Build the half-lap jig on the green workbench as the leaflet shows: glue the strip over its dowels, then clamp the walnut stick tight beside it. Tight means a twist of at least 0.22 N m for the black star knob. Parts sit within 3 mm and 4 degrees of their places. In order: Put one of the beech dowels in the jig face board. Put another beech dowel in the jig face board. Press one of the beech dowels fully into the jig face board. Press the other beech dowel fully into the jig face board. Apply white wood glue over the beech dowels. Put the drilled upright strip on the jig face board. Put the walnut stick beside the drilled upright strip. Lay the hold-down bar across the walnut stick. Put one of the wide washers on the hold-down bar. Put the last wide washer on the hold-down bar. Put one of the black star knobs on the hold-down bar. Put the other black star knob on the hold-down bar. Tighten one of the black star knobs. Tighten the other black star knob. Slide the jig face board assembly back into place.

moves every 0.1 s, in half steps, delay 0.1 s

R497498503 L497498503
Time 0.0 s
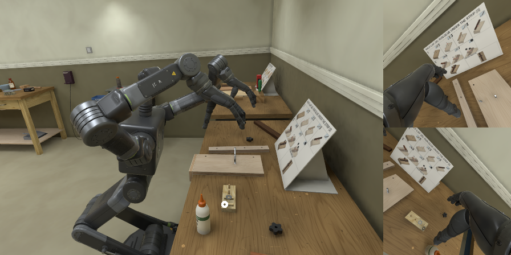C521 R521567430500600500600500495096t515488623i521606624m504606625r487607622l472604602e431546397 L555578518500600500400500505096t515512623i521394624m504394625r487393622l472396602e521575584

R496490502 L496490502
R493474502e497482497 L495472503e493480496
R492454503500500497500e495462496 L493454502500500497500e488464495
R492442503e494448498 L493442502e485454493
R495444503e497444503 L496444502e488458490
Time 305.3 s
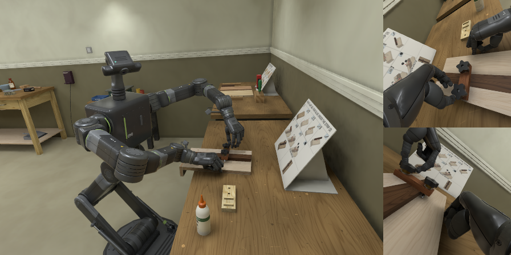C521 R522644483554584499583447483000t521544580i517550625m506544575r490540567l477539560e443592419 L544629517500600500461500592021t515480625i524445626m506442625r490460566l479461559e510572613

Lm500505500
Lm500505500
Lt500493499i500503498m500502499
Lt501481497i498507497m499506497r500500498l500500499
Lt500495500i500501500m500501500r500500501l500501500
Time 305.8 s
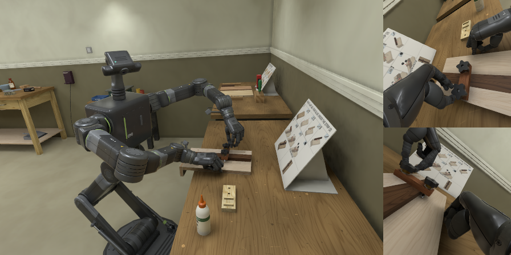C521 R522644483554584499583447483000t521544580i517550625m506544575r490540567l477539560e443592419 L544629517500600500461499592009t514475624i523453624m506449624r490460566l479461559e510572613

Lt502486497i499504499m500506498r500500499l500500499
Lt504477492i498508496m499511495r500500497l500500497
Lt505467486i496513492m498515491r500500497l501500497
Lt505473488i497510494m498511493r500500497l501499497
Li497509495m498510494r500500497l501499498
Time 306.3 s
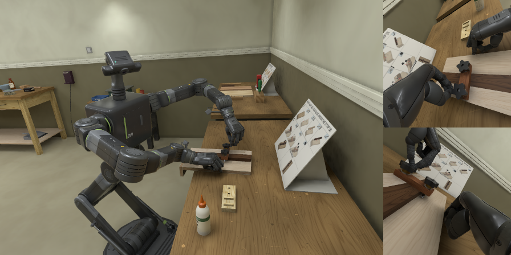C521 R522644483554584499583447483000t521544580i517550625m506544575r490540567l477539560e443592419 L544629517500600500461500592000t514461621i522456623m506455622r490460562l479461556e510572613

L496498499500506500500t501505503i502494503m500495503r500500504l500500504
L497498500500530500500t501501503
L499498502500558500500t501500503l500501504
L499498502500574500500t501498502
L498496499498572499500t501496501
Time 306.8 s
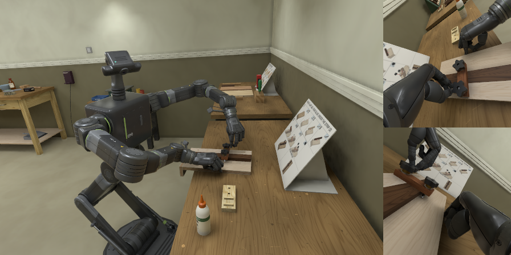C521 R522644483554584499583447483000t521544580i517550625m506544575r490540567l477539560e443592419 L544629517500600501494499600000t515461624i524450626m506450625r490460566l479461560e511575611

L497496497498548499500t501495499i499502499m500502499
Lt502484494i498507497m499507496r500500498l500500498
Lt503477490i497511495m499511494r500500497l500500497
Lt504470483i495515492m498514491r500500497l501500497
Lt504470483i495515492m498514491r500500497l501499497
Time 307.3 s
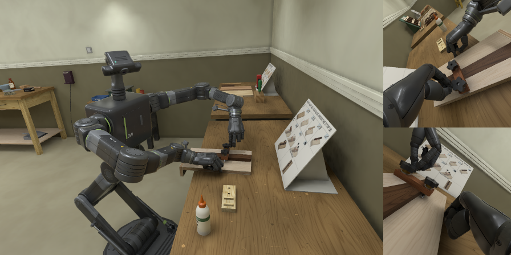C521 R522644483554584499583447483000t521544580i517550625m506544575r490540567l477539560e443592419 L544628517500600500515500599000t516457624i524451625m507451624r490460564l479461558e513577608

Lt503472484i494513493m497513492r500500497
Ri499504501 Lt503472484i494513493m498514491r500500497l500500498
L497498500500516500500m498514492r500500497l500500498e505496488
L497498500500546500500t504475486i494512494m499513492r500500497l500500498
Ri499503500 L500498500501568498500i496515493l500499498
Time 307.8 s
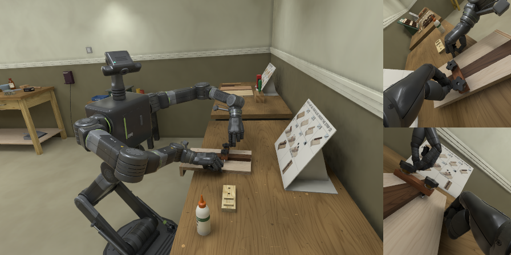C521 R522644483554584499583447483000t521544580i517551625m506544575r490540567l477539560e443592419 L544628517500600500529500596000t515452621i522450625m506452624r490460559l479460554e514577605

L498498499500576500500r500499498l500499498
L498498499500560500500i496517492
L497496500500532500500l500499499
Li495514493r499499499l500499499
hold
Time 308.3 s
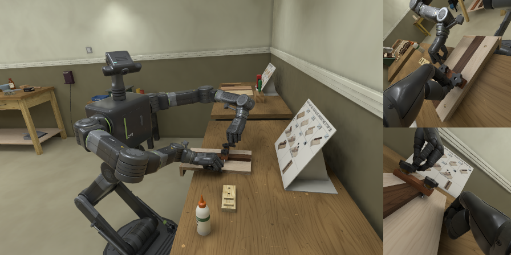C521 R522644483554584499583447483000t521544580i517550625m506544575r490540567l477539560e443592419 L544628517500600500564500576000t515451621i524452624m506453624r491459557l478459552e517580595

L497498500r499499499
L497498500500504500500r500499499
L497498500500530500500r500498499e506494466
Ri499504501 L497498500501558498500
L497498497501574498500
L497500500500572500500
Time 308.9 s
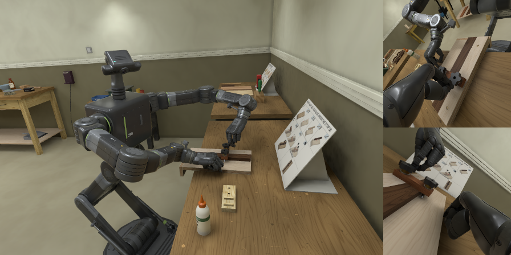C521 R522643483554584499583447483000t521544580i517550625m506544575r490540567l477539560e443591420 L544628517501600500583500556000t515451621i524453624m506453624r490457556l478458551e519579585

Ri500502500 L497498500500546500500
Ri500498499 L497498500500518500500
Lt504476486
hold
hold
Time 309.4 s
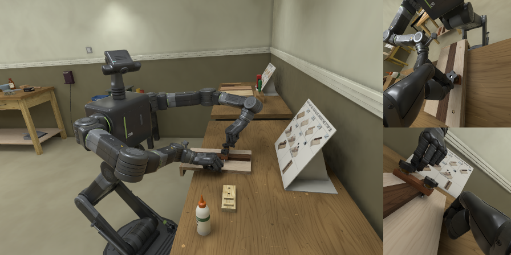C521 R522644483554584499583447483000t521544580i517547624m506544575r490540567l477539560e443591420 L544628517500600499595500532000t515451621i524453624m506453624r490457556l478458551e519580579

L497498500501528498500
L497498500501552498500e500492445
L497496497500542500500
Ri499503501
hold
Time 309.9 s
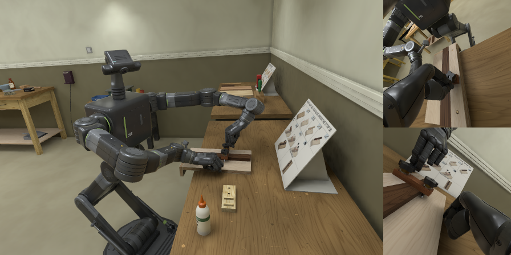C521 R522644483554584499583447483000t521544580i517546624m506544575r490540567l477539560e443591420 L544628517500600499600500508000t515451621i524453624m506453624r490457556l478458551e519579572

Ri500502501
hold
Lt503480489i495510495m499509494r500500501
Lt501500498i499496500m500494499r500502503l501502502
Lt500523503i502480501m501482501r500501505l500501504
